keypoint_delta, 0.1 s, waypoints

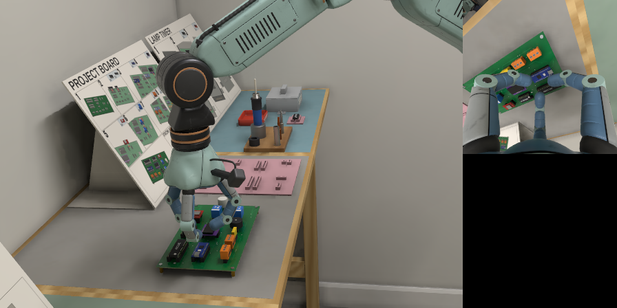R -84 448 835, 0 100 0, -95 0 -30, 29, tips 0 -23 133, 19 11 133, -19 11 133. Camera 1354, -3 36 93, 100 8 0

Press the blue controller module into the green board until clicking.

R507486500505500504497500500t500500500i501501500m500500500
